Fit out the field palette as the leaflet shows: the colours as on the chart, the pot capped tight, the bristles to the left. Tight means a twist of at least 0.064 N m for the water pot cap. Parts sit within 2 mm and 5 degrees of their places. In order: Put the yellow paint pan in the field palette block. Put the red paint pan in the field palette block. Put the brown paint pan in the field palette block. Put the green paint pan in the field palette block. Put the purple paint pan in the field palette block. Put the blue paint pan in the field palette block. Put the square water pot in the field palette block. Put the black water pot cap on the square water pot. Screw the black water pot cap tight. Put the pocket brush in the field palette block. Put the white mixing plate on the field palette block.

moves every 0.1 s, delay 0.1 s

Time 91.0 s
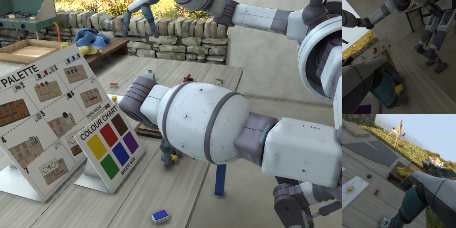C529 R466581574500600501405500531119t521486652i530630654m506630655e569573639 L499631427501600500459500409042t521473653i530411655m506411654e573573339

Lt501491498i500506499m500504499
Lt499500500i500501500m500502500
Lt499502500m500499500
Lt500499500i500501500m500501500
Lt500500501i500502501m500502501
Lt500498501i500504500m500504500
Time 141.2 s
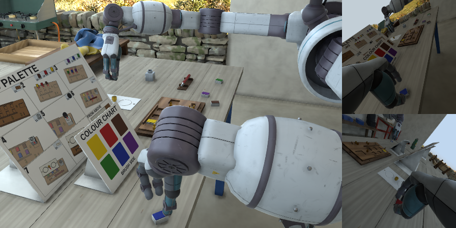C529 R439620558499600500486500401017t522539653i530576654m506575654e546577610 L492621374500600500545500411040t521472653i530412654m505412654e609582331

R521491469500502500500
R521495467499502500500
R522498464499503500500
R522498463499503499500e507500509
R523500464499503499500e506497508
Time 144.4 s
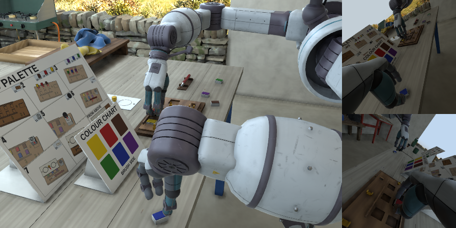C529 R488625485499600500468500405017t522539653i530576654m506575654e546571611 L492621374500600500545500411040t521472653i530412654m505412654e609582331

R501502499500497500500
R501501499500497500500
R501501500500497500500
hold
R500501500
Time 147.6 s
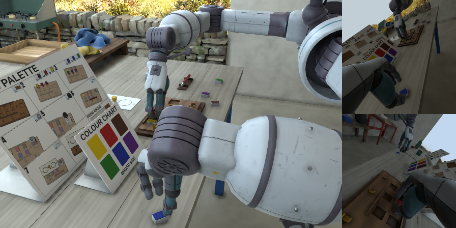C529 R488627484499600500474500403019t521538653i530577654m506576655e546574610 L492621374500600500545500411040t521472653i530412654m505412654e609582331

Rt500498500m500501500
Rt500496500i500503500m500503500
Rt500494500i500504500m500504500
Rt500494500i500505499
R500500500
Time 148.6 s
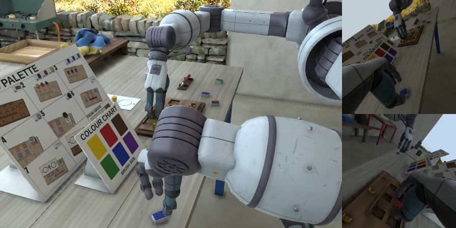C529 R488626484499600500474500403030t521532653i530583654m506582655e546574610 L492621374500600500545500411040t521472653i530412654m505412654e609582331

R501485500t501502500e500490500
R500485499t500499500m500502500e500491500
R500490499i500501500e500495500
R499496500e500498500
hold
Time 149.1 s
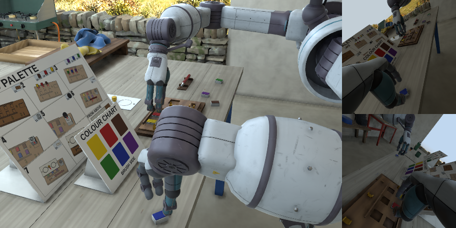C529 R489620484499600500474500403031t521532653i530584654m505583654e546570610 L492621374500600500545500411040t521472653i530412654m505412654e609582331

hold
hold
R504500502500499500500t500499500m500501500
R509500504i500501500m500502500
R517499510500498500500
R525498515500497500500t500498500i500501500
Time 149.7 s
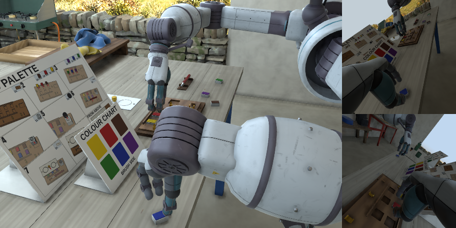C529 R490620485499600500475500403033t521532653i530585655m505585654e546570611 L492621374500600500545500411040t521472653i530412654m505412654e609582331

R532499519500495499500e515499524
R537501520500495499500i500501500m500501500
R539500521500495499500
R540499522500495499500t500499500i500501500m500502500
R539498522500495499500e521500526
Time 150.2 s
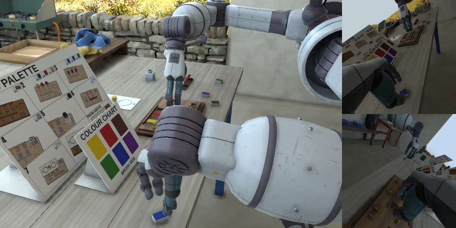C529 R506619494499600500482500402036t521530653i530586655m505586654e554570623 L492621374500600500545500411040t521472653i530412654m505412654e609583331

R538499522500495499500e521499524
R537498521500495499500e522499524
R538499521500495499500e523502524
R538500521500495499500e524502524
R538502521501495499500
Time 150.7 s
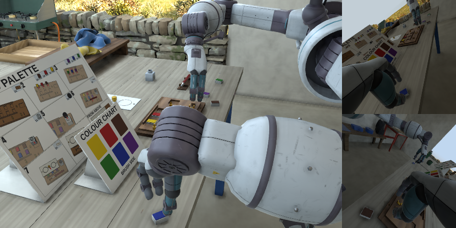C529 R525619504499600499490499400038t521529653i530587655m505588654e566571636 L492621374500600500545500411040t521472653i530412654m505412654e609582331

R537506520501495499500
R534513518500496499500
R523522512500497499500
R511527506e508513506
R503524502e502509501
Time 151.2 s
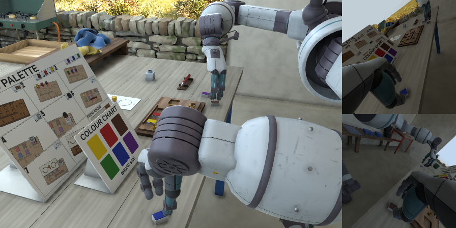C529 R543624514499600500497500400038t521529653i530587655m505588654e577575646 L492621374500600500545500411040t521472653i530412654m505412654e609582331

R500516501
R500508500
R500502500
hold
hold
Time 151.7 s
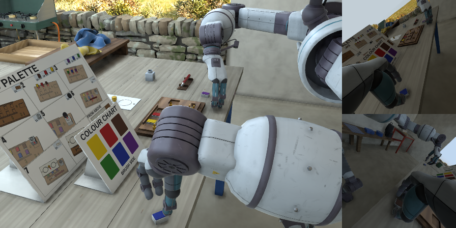C529 R543631514499600500498500400038t521529653i530587655m505588654e578578647 L492621374500600500545500411040t521472653i530412654m505412654e609583331

hold
Rt500502500i500497500m500497500
Ri500498500m501500500
Rt501506499i500496499m500499500
Rt500501500i500499500m500498500
Rt500501500i500499500m500499500
Rt500498501i500501501
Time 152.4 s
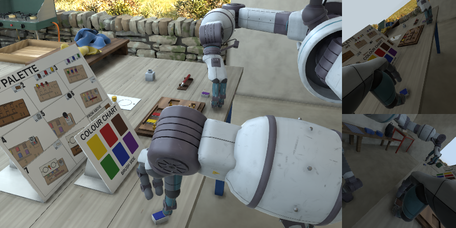C529 R543631514499600500498500400031t522533653i530584654m506585654e578578647 L492621374500600500545500411040t521472653i530412654m505412654e609583331

Rt500502500i500497500m500497500
Rt500503500i500495500m500496500
Rt500504500i500494500m500496500
Rt500503500i500495500m500496500
Rt500503500i500495500m500496500
Rt500503500i500495500m500496500
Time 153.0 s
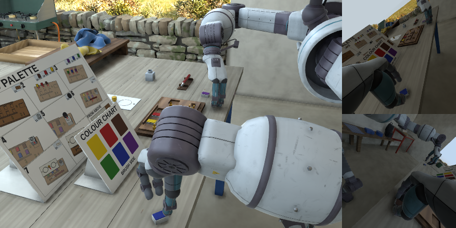C529 R543631514499600500498500400023t522536653i530578655m506581654e578578647 L492621374500600500545500411040t521472653i530412654m505412654e609583331

Rt500503500i500495500m500496500
Rt500499500i500500499m500496500
Ri500501499m500499500
Rt500505499i500496499
Rt501509498i500493499
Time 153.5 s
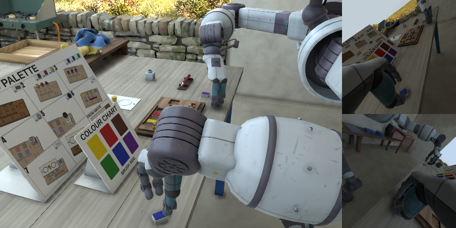C529 R543631514499600500498500400020t521535653i530575654m506576654e578578647 L492621374500600500545500411040t521472653i530412654m505412654e609583331

Rt501511497i500492498m500498499
Rt501510498
Ri499493498
hold
hold
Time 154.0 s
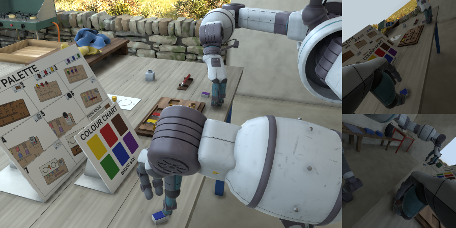C529 R543631514499600500498500400017t521537653i530573655m506576654e578578647 L492621374500600500545500411040t521472653i530412654m505412654e609583331

R500497500
R499493500
R499484500
R498477500500501500500
R493470498500503500500e497482498
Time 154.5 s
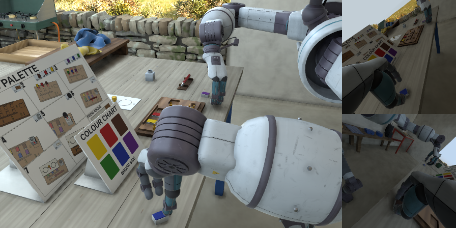C529 R543628514499600500498500400017t521538653i530574655m506576654e578577647 L492621374500600500545500411040t521472653i530412654m505412654e609583331

R485470494500505500500e492480494
R473479489500506500500e485485488
R465493486500507499500e481494485
R462500485500508500500e480497483
R463501485500508500500e481496483
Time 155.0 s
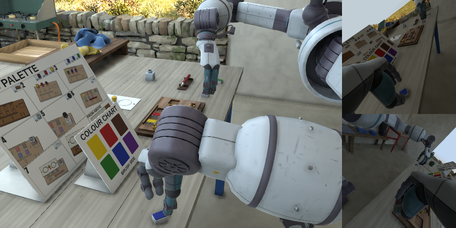C529 R534617511500600500490500401017t521538653i530574655m506576654e573569642 L492621374500600500545500411040t521472653i530412654m505412654e609582331

R463500486500508501500
R462500487500508501500
R461500487500507501500
R460500486500507501500
R460500485500508501500e481495478
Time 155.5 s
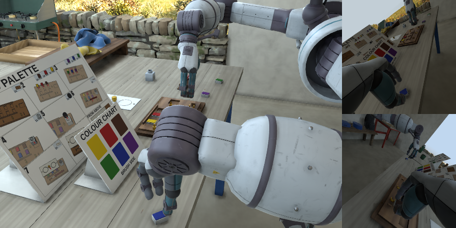C529 R514617504500600500476500403017t521538653i530574655m506576654e563568633 L492621374500600500545500411040t521472653i530412654m505412654e609582331

R461501485500508501500e482494478
R462505487500507501500e484498480
R466511488500507501500e486504482
R476519492e490509487
R487522495e496511495
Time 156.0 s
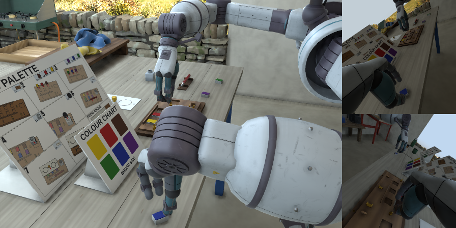C529 R495619497501600501464501407017t521538653i530574655m506576654e554568622 L492621374500600500545500411040t521472653i530412654m505412654e609583331

R496519499e499510499
R500512500e500506500
R501505501
hold
hold
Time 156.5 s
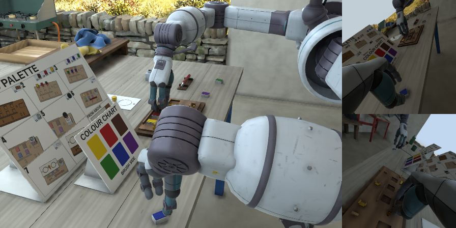C529 R492626496500600501463500407017t521538653i530574655m506576654e552571621 L492621374500600500545500411040t521472653i530412654m505412654e609582331

hold
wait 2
R500500499
R501501499
hold
R501502500
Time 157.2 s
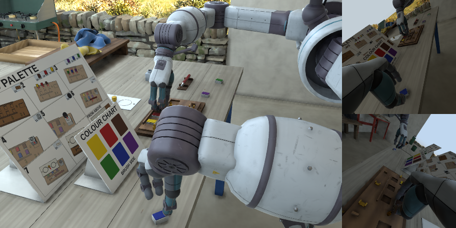C529 R492626495500600501463500407017t521537653i530574655m506576654e552572621 L492621374500600500545500411040t521472653i530412654m505412654e609582331

hold
R500502500
Ri500492498
R500502500
hold
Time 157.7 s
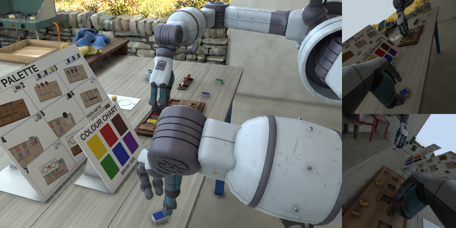C529 R492627495500600500463500407017t521537653i530574655m506576654e553572621 L492621374500600500545500411040t521472653i530412654m505412654e609582331

hold
R500503500500500500500
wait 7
R501502501t501507498i500494498m500499500
Rt500502499i500498499m500499500
R500501501t500499500i500501500m500501500
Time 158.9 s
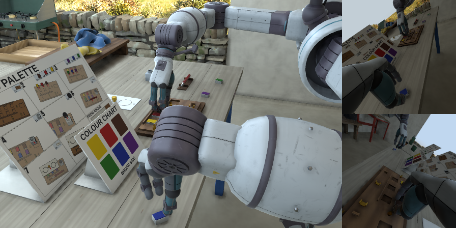C529 R492627496499600500463500407018t521537653i530573655m506576654e553572621 L492621374500600500545500411040t521472653i530412654m505412654e609582331

R500499501
R501496502i500501500m500501500
R500491501t500499500i500501500m500502500
R500487500i500502500
R499485500t500496500i500507500m500505500
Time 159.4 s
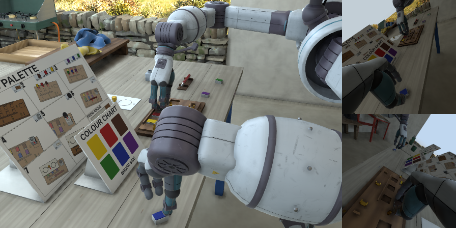C529 R492625496499600500463500407021t521535653i530575655m506578654e553572621 L492621374500600500545500411040t521472653i530412654m505412654e609582331

R500486500t501494500i500510500m500507500
R500491500t501496500
R500496500
hold
hold
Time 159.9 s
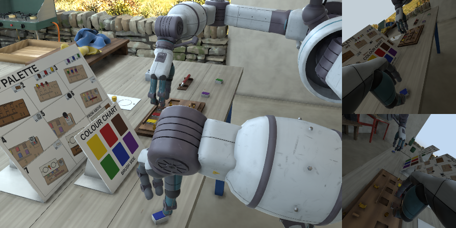C529 R492620496499600500463500407035t521530653i530585655m506585654e553569621 L492621374500600500545500411040t521472653i530412654m505412654e609582331

Rt500501500
R501500501e502496503
R503501503
R507500507500501500500t500499500m500501500
R511499512500502500500t500499500
R515499519500503500500
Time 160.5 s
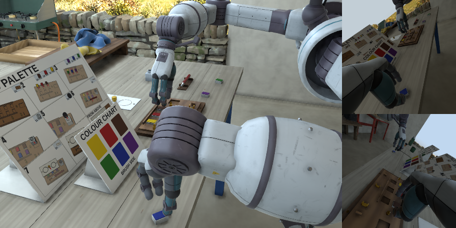C529 R494620498500600500462500408035t522531653i530585655m506586654e554568623 L492621374500600500545500411040t521472653i530412654m505412654e609583331

R520500525500503500500
R524501529500503500500i500501499e526496530
R527500531500504500500
R527499532500505499500t500499500i500501500
R527499532500505499500
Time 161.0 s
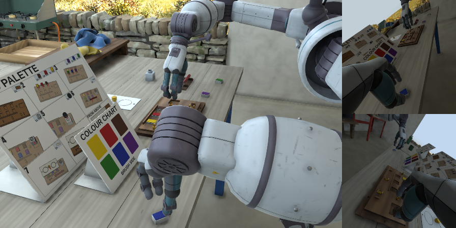C529 R505620511499600500456499410036t521530653i530586654m506586654e565567635 L492621374500600500545500411040t521472653i530412654m505412654e609582331

R526498532500504499500
R528498532500504499500e535497528
R529498533500504499500m500501500e537495526
R528499533501504500500
R527499533501504500500
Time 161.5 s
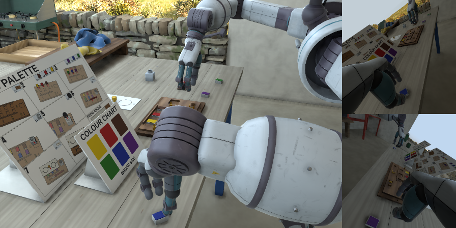C529 R519619527499600500449499414037t521529653i530587655m506587654e583567650 L492621374500600500545500411040t521472653i530412654m505412654e609583331

R527501533500505499500
R527501533500505499500e543501521
R528502533500504499500e546500521
R528500533500504499500e548499519
R528500534500504499500
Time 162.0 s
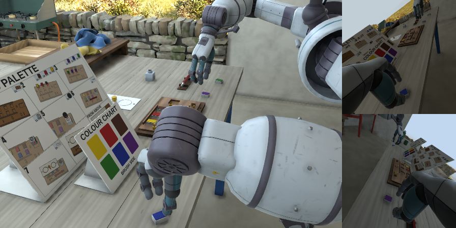C529 R533619544499600500443499418037t521529653i530587655m506587654e605567662 L492621374500600500545500411040t521472653i530412654m505412654e609582331

R528499534501504500500
R529501533501504499500
R529501532500505499500
R528502533500504499500
R524509530
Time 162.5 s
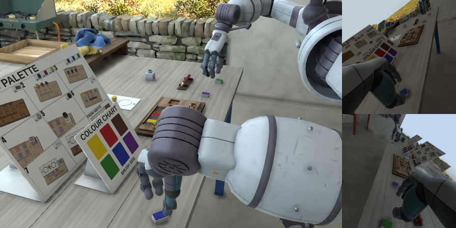C529 R548619561499600500436499423037t521529653i530586655m506587654e632569670 L492621374500600500545500411040t521472653i530412654m505412654e609582331

R518518522
R510525512500501499500
R503525506
R499520502e499502499
R499513501
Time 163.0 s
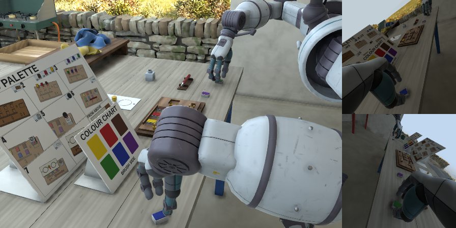C529 R554629569500600500435500424037t521529653i530586655m506587654e649573671 L492621374500600500545500411040t521472653i530412654m505412654e609582331

R499506500
hold
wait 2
R501500500t500501500i500499500
R501500501t500504499i500497499m500499499
R501500501t500502500i500498500m500499500
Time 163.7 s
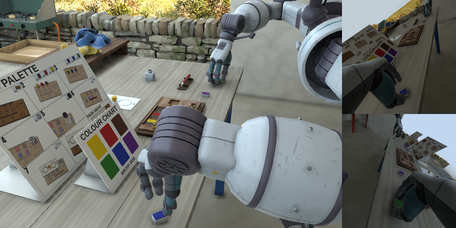C529 R554631569500600500435500424037t521529653i530586655m506587654e649573671 L492621374500600500545500411040t521472653i530412654m505412654e609583331

Rt500504500i500496500m500496500
Ri500496500
Rt500504500i500495500m500495500
Rt500504500i500495500m500496500
Ri500496500m500496500
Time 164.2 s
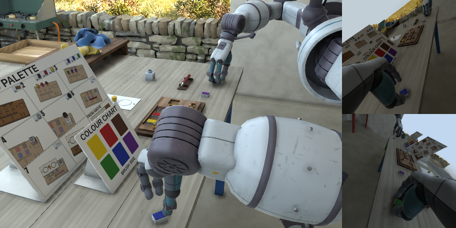C529 R554631569500600500435500424027t522534653i530580654m506582654e649573671 L492621374500600500545500411040t521472653i530412654m505412654e609583331

Rt500503500i500495500m500495500
Rt500504500i500495500m500496500
Rt500499500i499500500m500495500
Rt500502499i500499499m501500500
Rt500506498i500496498m500500499
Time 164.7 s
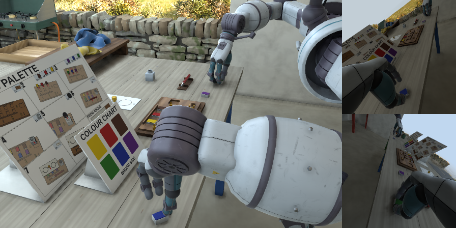C529 R554631569500600500435500424019t522537654i530576655m506577655e649573671 L492621374500600500545500411040t521472653i530412654m505412654e609583331

Rt500510497i500494498m500500499
Rm500498499
Ri500494499m500497499
hold
Rt501508499
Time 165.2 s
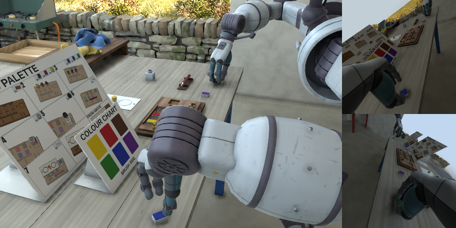C529 R554631569500600500435500424017t521539652i530575654m506577654e649573671 L492621374500600500545500411040t521472653i530412654m505412654e609583331

hold
hold
hold
R500498500
R501495500
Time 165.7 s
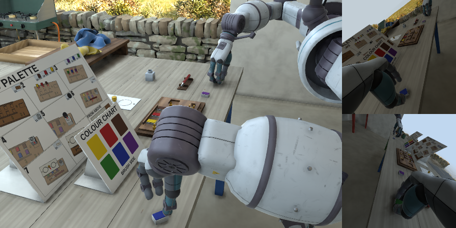C529 R554631569500600500435500424017t521538653i530575655m506577654e649573671 L492621374500600500545500411040t521472653i530412654m505412654e609583331

R501490500
R500485499
R499479498
R498476497
R494475492
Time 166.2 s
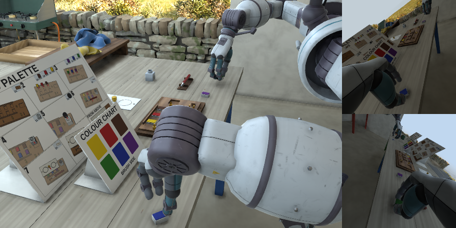C529 R554625569499600500435500424017t521538653i530575655m506577654e649572671 L492621374500600500545500411040t521472653i530412654m505412654e609583331

R489477484500499500500
R484485474500498500500e458491496
R480493467500497500500e450490494
R479498463500497500500
R480499463500497500500
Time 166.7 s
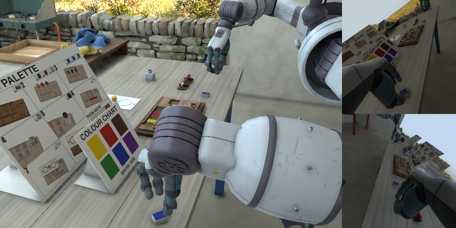C529 R548616559500600500437500422017t521538653i530575655m506577654e634568670 L492621374500600500545500411040t521472653i530412654m505412654e609583331

R481501464500497500500
R480500464500497501500e450496485
R480502464500497501500e452497484
R481502464500497501500t502508498e454498482
R481502464499496500500e455498479
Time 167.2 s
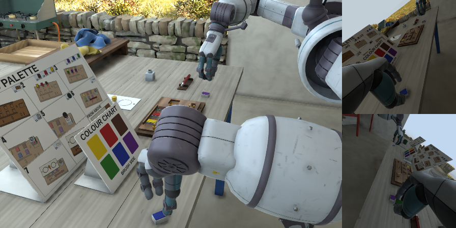C529 R538616541500600501441501419017t521538653i530575655m506577654e607566663 L492621374500600500545500411040t521472653i530412654m505412654e609583331

R479501464499496500500e455497476
R478501464500497500500e457497477
R478500464500497501500e459498475
R478501464500497501500e461499474
R479501464499497501500e463499472
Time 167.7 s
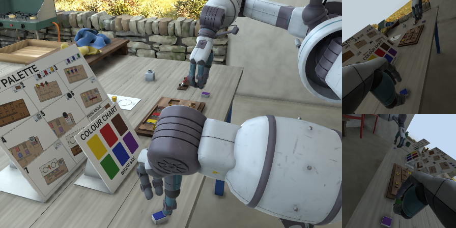C529 R527617523500600501446501416017t522538653i530575655m506577654e584564651 L492621374500600500545500411040t521472653i530412654m505412654e609582331

R479500464499497501500
R479499465499497501500
R479498466500497501500
R480499466500497500500e470497469
R480499465500497500500
